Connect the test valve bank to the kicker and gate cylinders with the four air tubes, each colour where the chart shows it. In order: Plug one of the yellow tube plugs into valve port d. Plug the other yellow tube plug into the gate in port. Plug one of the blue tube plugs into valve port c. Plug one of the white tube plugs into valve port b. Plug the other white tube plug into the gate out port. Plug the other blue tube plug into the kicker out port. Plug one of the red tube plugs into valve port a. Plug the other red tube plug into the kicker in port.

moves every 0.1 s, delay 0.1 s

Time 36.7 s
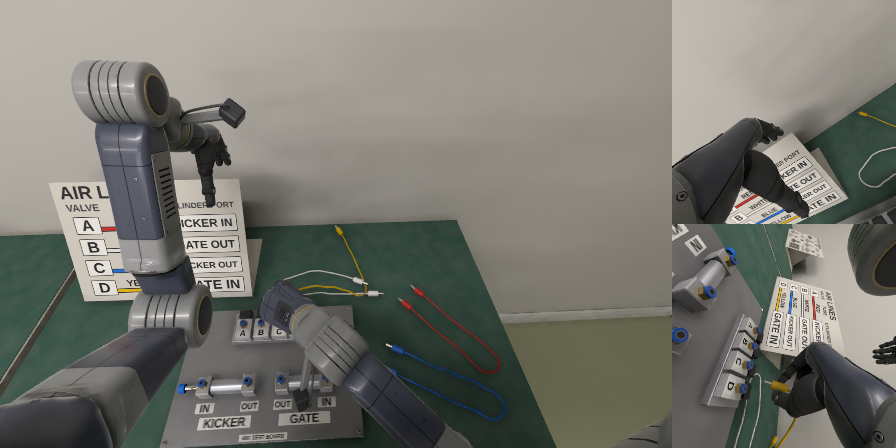C548 R479648319509574566404489524003t516533624i516558626m507544568r490541561l479540555e558638235 L448590354500600500504500400096t515512623i521394624m504394625r487393622l472396602e443607294

R503509494507497496500
R502506495505497497500
R501503497
hold
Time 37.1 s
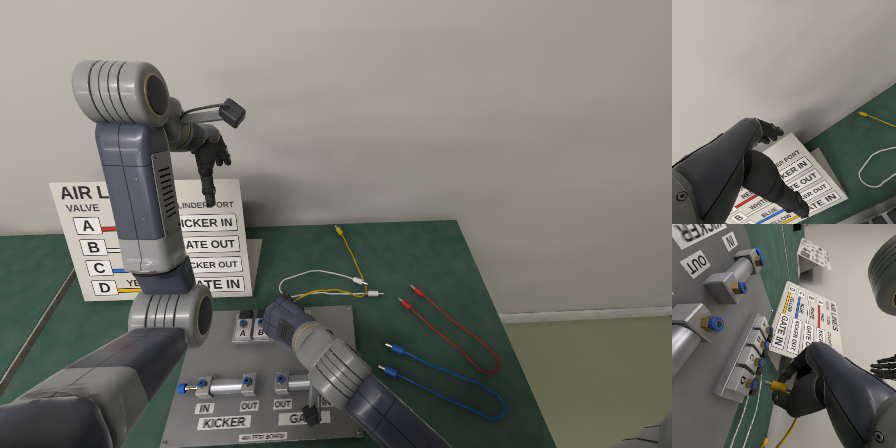C548 R480651317508567573402493518003t516533624i516558626m507544568r490541561l479540555e560637231 L448590354500600500504500400096t515512623i521394624m504394625r487393622l472396602e443607294

hold
hold
Rt499504499
hold
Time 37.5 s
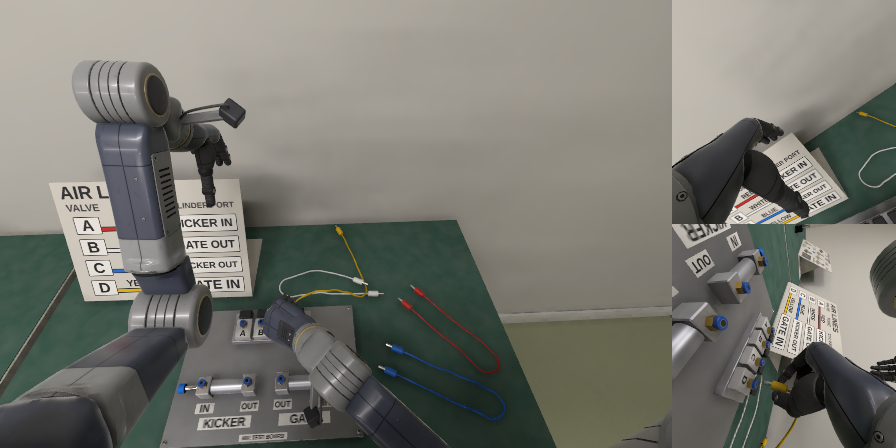C548 R480651317508568573402493518003t516533624i516558626m507544568r490541561l479540555e560637231 L448590354500600500504500400096t515512623i521394624m504394625r487393622l472396602e443607294

hold
hold
hold
hold
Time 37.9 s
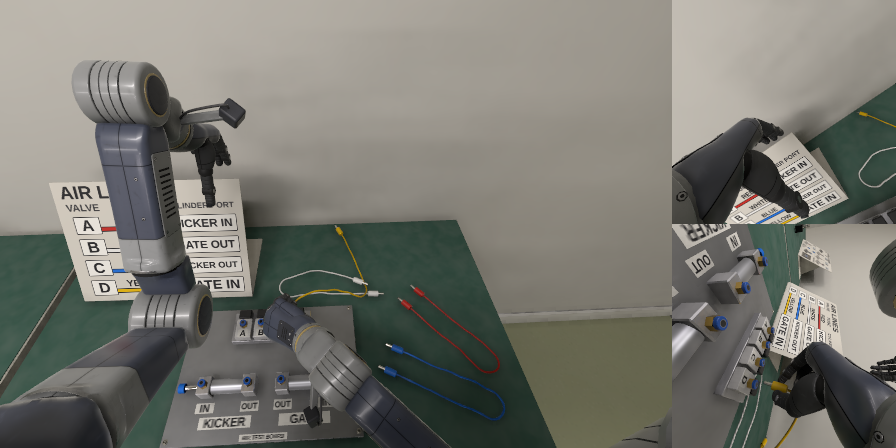C548 R480651317508568573402493518003t515533624i516558626m507544568r490541561l479540555e560637231 L448590354500600500504500400096t515512623i521394624m504394625r487393622l472396602e443607294

hold
hold
hold
R501501499502500498500t500506498i501493498
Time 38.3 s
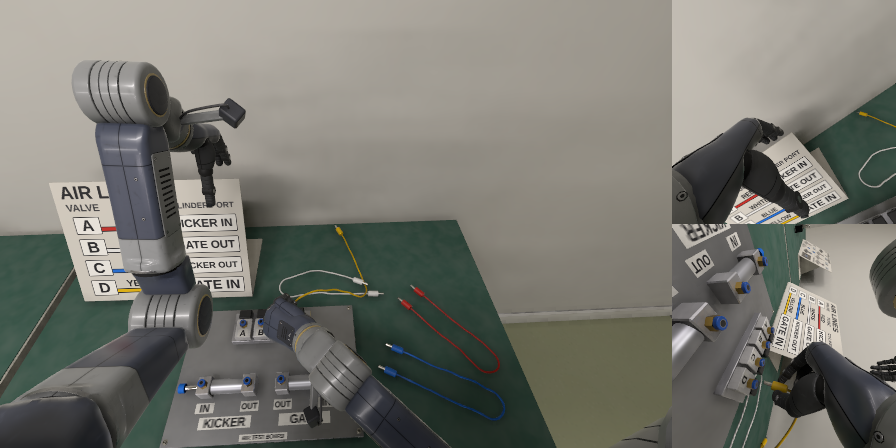C548 R480651317508568573402493518003t515533624i516558626m507544568r490541561l479540555e560637231 L448590354500600500504500400096t515512623i521394624m504394625r487393622l472396602e443607294

R501503499505500497500t501509498i502490497m500500498r500501498l500501499
R501503499506500498500t501510497m500500497l500501498
R500503499505500498500t501511497i502490497r500501497
R500503498505500497500m500501498l500501498
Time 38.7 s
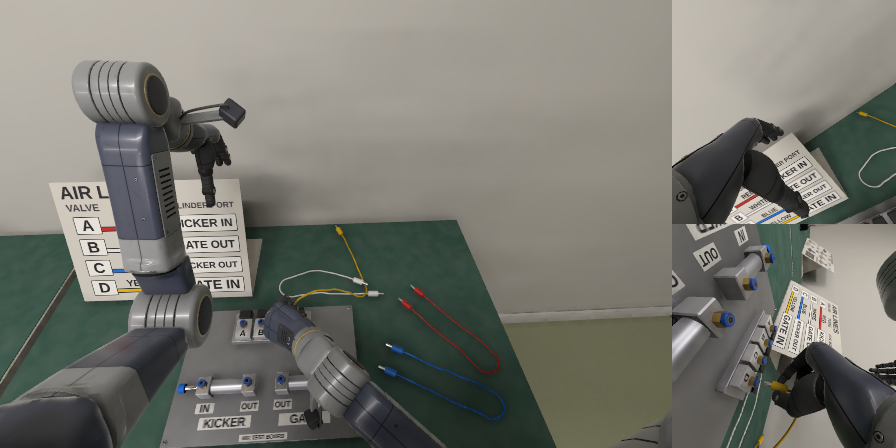C548 R480652318511562577402495518002t515533624i516557626m507544566r490542559l479541553e561637229 L448590354500600500504500400096t515512623i521394624m504394625r487393622l472396602e443607294

R501503498506500497500m500501498r499501498
R501503498506500498500
R501503498505500498500
hold
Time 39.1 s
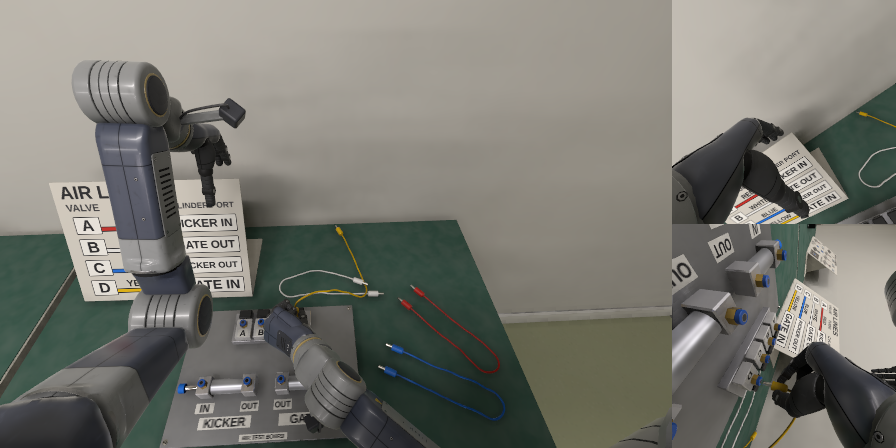C548 R480653317513556582402497518003t515533624i517557626m507545564r490543557l478542552e562637227 L448590354500600500504500400096t515512623i521394624m504394625r487393622l472396602e443607294

R500500499501500500500
hold
hold
hold
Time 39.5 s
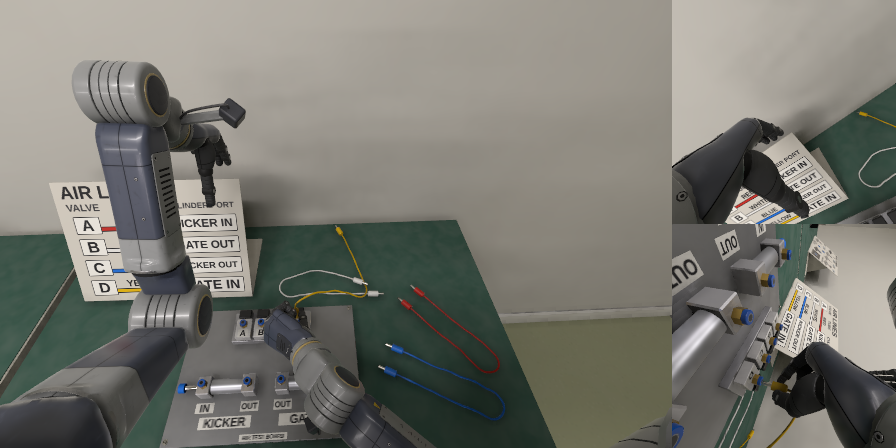C548 R480654317513554583402497518003t515533624i517557626m507545563r490543557l478542552e562637227 L448590354500600500504500400096t515512623i521394624m504394625r487393622l472396602e443607294

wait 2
R500500499501500500500
R500500499503500502500
R500501498
R501501498501500501500
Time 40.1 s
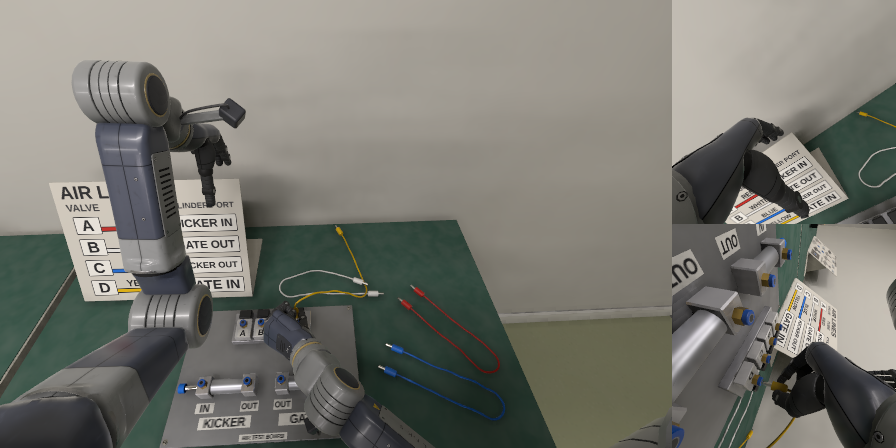C548 R480654317513553584402495518003t515533624i517557626m507545563r490543557l478542552e562636226 L448590354500600500504500400096t515512623i521394624m504394625r487393622l472396602e443607294

R500500499
R500501500
R500501499
R501501499
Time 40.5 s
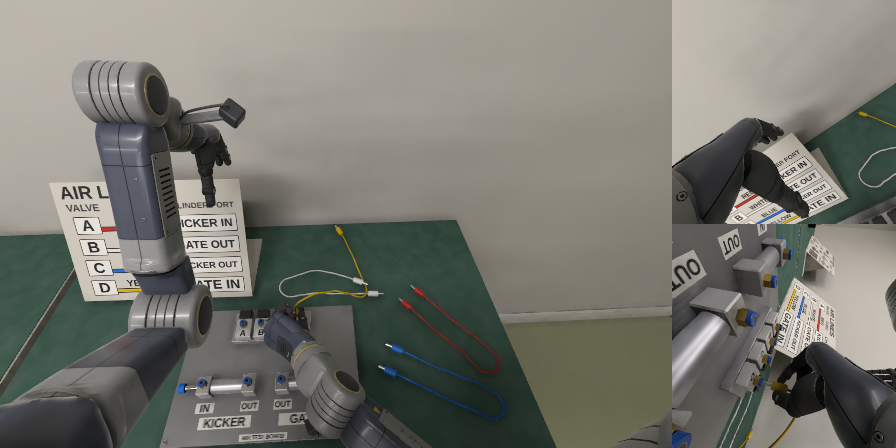C548 R480655317512552584402495518003t515533624i517557626m507545563r490543557l478542552e562636226 L448590354500600500504500400096t515512623i521394624m504394625r487393622l472396602e443607294

R500502499
R500502499
R500502498t502510497m500500499r500501499l500500499
R501502498
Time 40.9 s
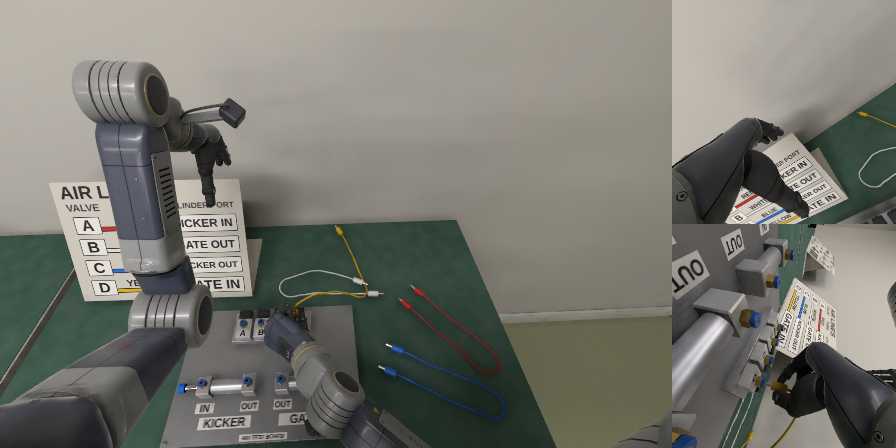C548 R480655317512552584402495518003t515533624i517557626m507545563r490543557l478542552e562636225 L448590354500600500504500400096t515512623i521394624m504394625r487393622l472396602e443607294

R501503499
R501503499t503511497i501489496
R501503499t503513496i502487495
R500504499t503516495i502485494
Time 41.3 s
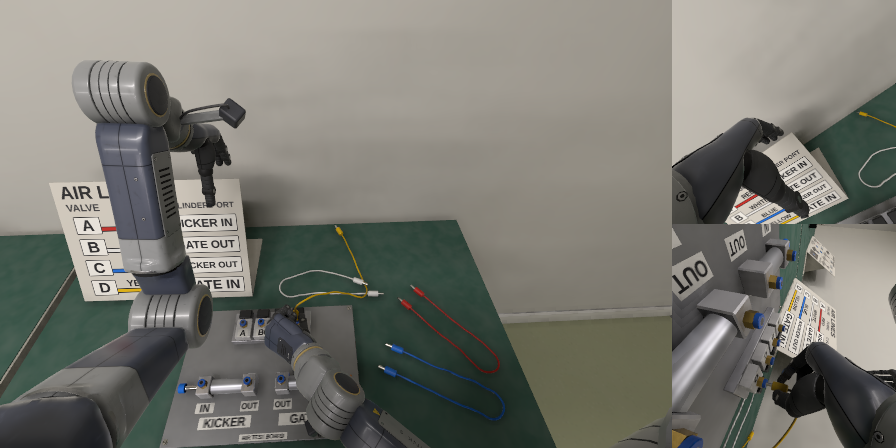C548 R480656317512552585402495517003t515533624i516557626m507545563r490543556l478542551e562636225 L448590354500600500504500400096t515512623i521394624m504394625r487393622l472396602e443607294

R500504500t504518494i503483493
R501504500t504520493i503481492
R501503499t504522492i503480491
R500500499500500500500
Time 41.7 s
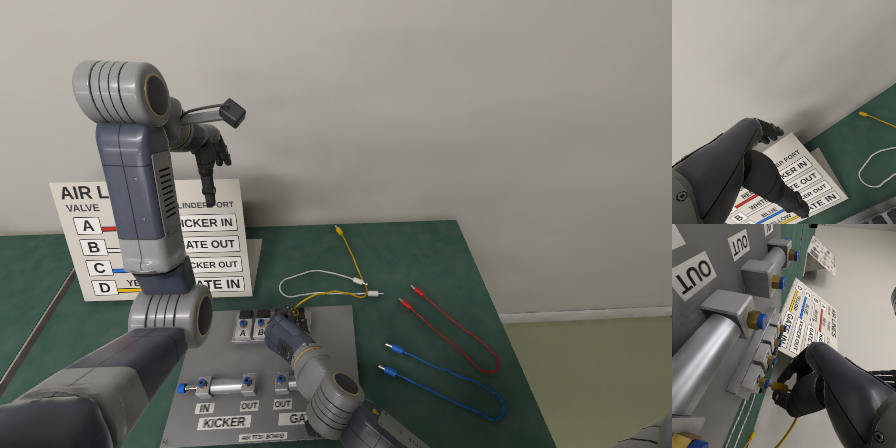C548 R480657317512552585402495517002t515534624i517557626m507545563r490543556l478542551e562636225 L448590354500600500504500400096t515512623i521394624m504394625r487393622l472396602e443607294

R501500499i500479490
Rt504522492i494480490
hold
Rt508522491i499481491
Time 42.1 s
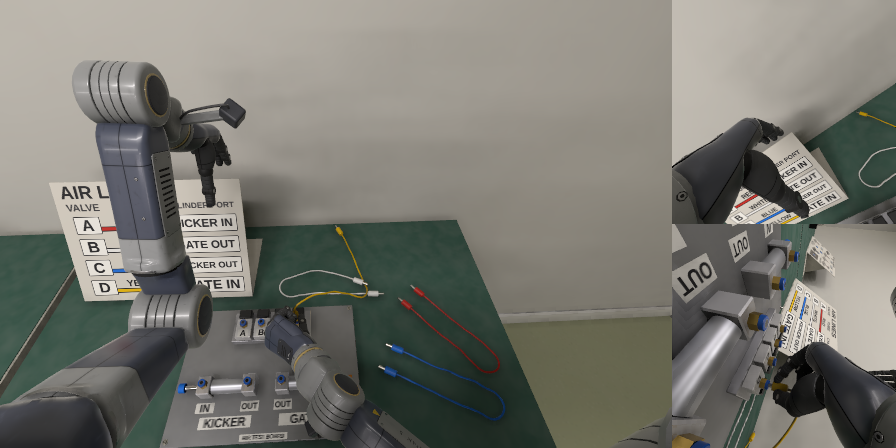C548 R480657317512552584402495517001t514534624i520555625m507545562r490543556l478542551e562636225 L448590354500600500504500400096t515512623i521394624m504394625r487393622l472396602e443607294

hold
Rt509523491i503483492
hold
hold
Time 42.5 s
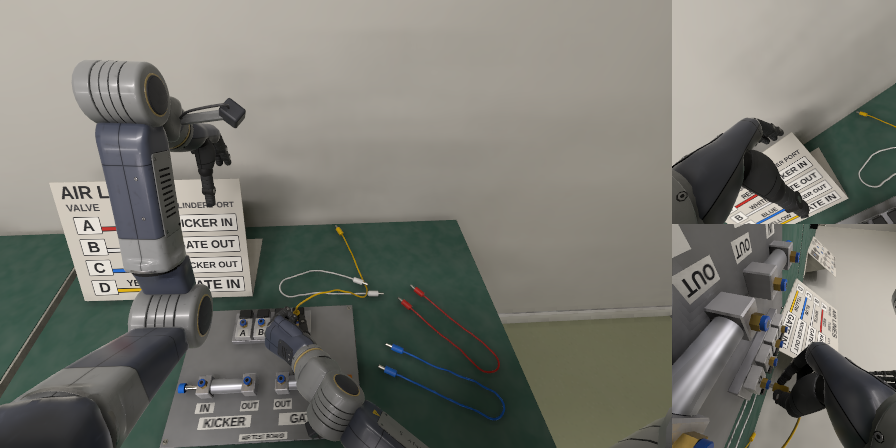C548 R480657317512552585402495517001t516534624i519555625m507545562r490543556l478542551e562636225 L448590354500600500504500400096t515512623i521394624m504394625r487393622l472396602e443607294

R501501501t505521492i498480491
R501503501i497479490
hold
R501503501t507521492i500480491
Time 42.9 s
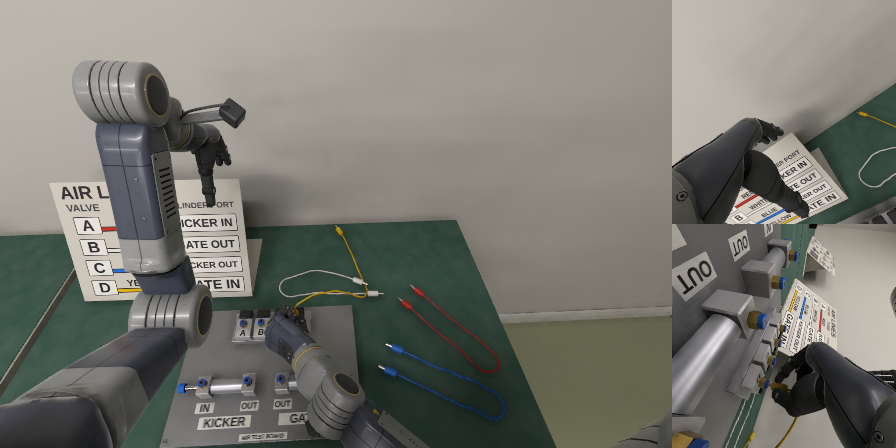C548 R480657317512552585402495517000t516535624i519556625m507545562r490543556l478542551e562636225 L448590354500600500504500400096t515512623i521394624m504394625r487393622l472396602e443607295

Ri501481492
R501502502i503483493
R502503502
R502506501i498479490
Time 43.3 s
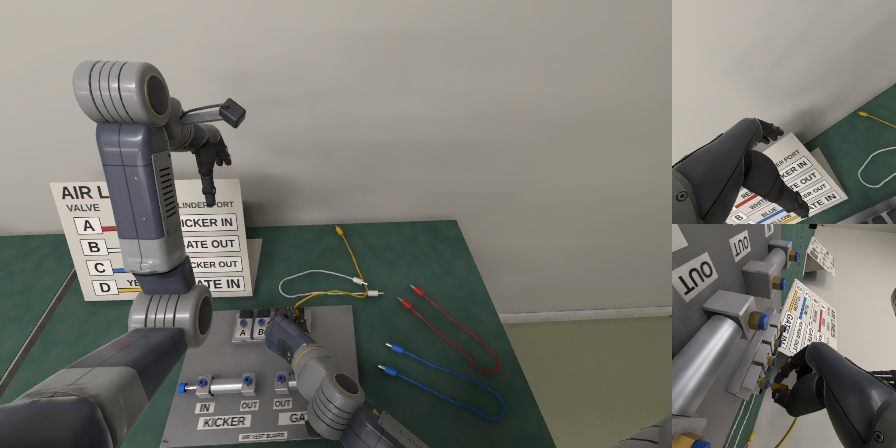C548 R480657318512552585402494517001t516534624i519555625m507545562r490543556l478542551e562636225 L448590354500600500504500400096t515512623i521394624m504394625r487393622l472396602e443607295

Rt508522491i503483493
R501504502
R501505503
R501506503
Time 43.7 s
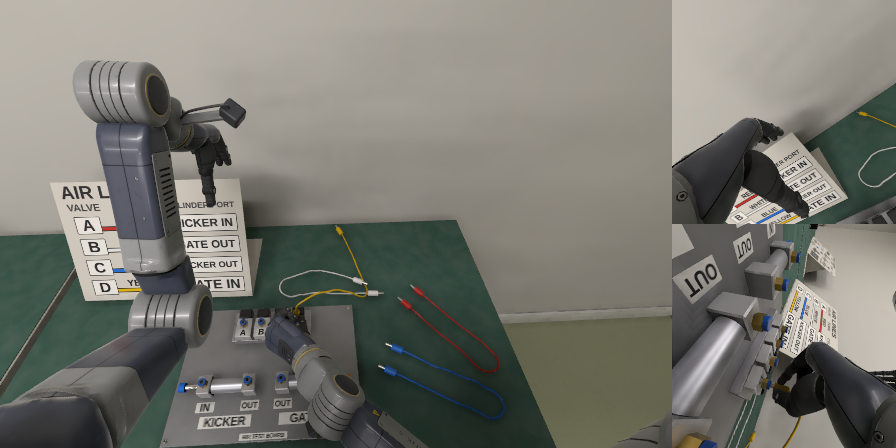C548 R480658318512552585402495517001t516535624i516555625m507545562r490543556l478542551e562636225 L448590355500600500504500400096t515512623i521394624m504394625r487393622l472396602e443607295

hold
R501507502
hold
hold
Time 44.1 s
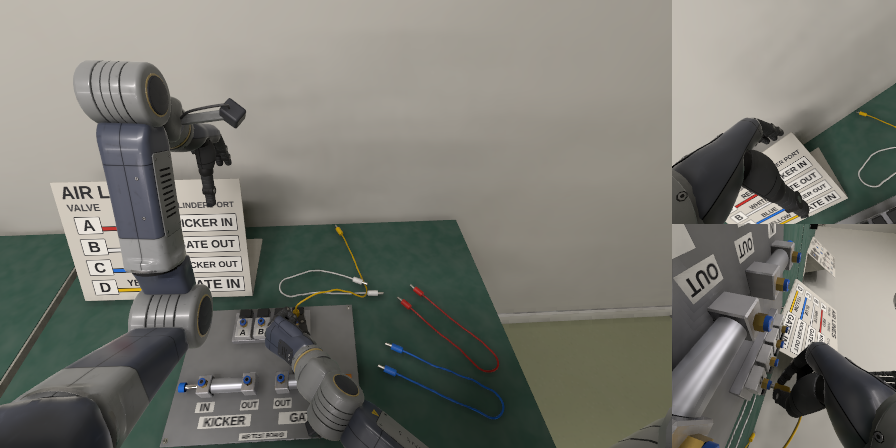C548 R480658318512551585402494517000t515535624i516555625m507545562r490543556l478542551e562636226 L448590355500600500504500400096t515512623i521394624m504394625r487393622l472396602e443607295

hold
R502504502
R502501502
R502499502
R502497501
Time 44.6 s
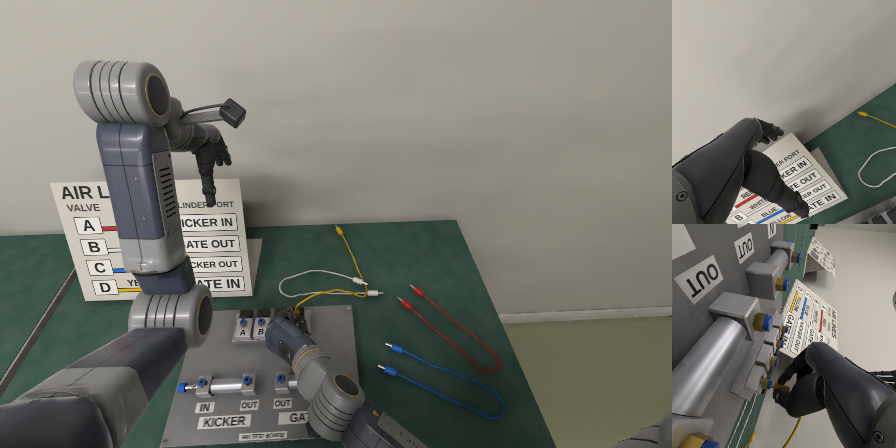C548 R480658317512552585402495517000t516535624i516556625m507545562r490543556l478542551e562636225 L448590355500600500504500400096t515512623i521394624m504394625r487393622l472396602e443607295

hold
hold
R501499499500500500500
hold
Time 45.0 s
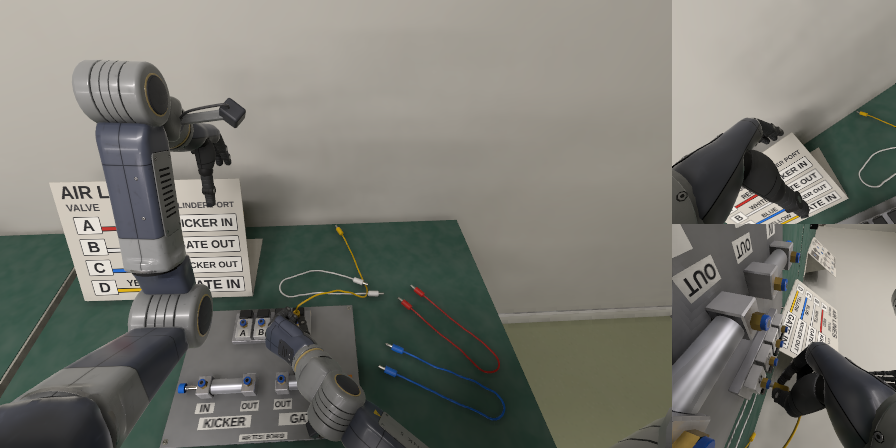C548 R480657317512552584402495517000t518535624i516556625m507545562r490543556l478542551e563636225 L448590354500600500504500400096t515512623i521394624m504394625r487393622l472396602e443607294

Rt505520492i503482492
hold
R500499499500500500500
hold
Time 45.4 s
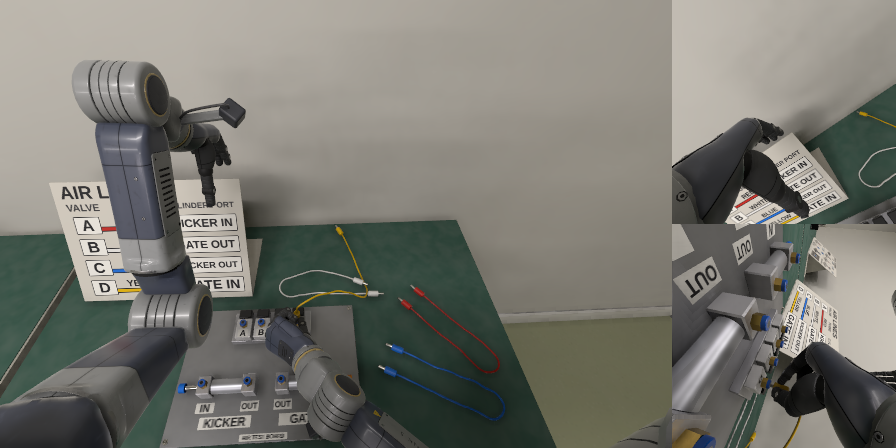C548 R480657316512553584402496517000t520537623i516556625m507545562r490543556l478542551e563636225 L448590354500600500504500400096t515512623i521394624m504394625r487393622l472396602e443607294

R501499500t502516494
Rt499510497i502487495m500500501
Ri502488495r500499501l500500501
Rt499505498i501494498r500499500
Rt500500499i500501500m500500499r500501500l500500499
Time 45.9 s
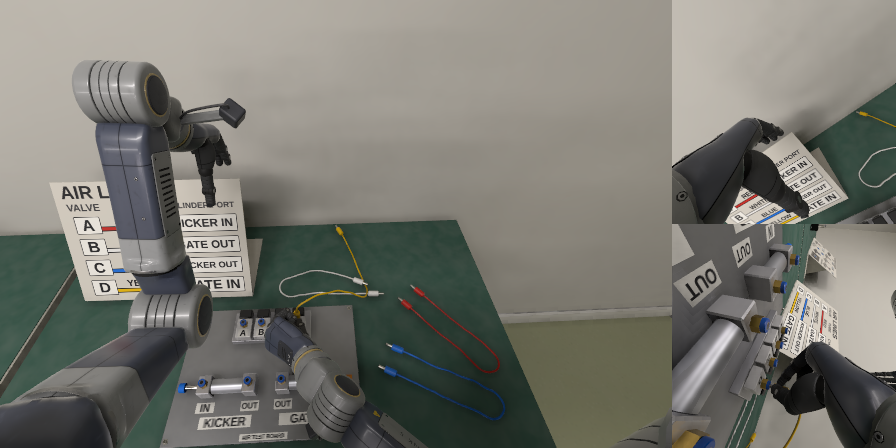C548 R480657316512553584402496517000t521539623i516554624m507545563r490543556l478542551e563636225 L448590354500600500504500400096t515512623i521394624m504394625r487393622l472396602e443607294

Rt500498500i500502500m500500499r500501499l500500499
Rt500497500i499503500
Rt500496501i499503500
Rt500496500i500503500
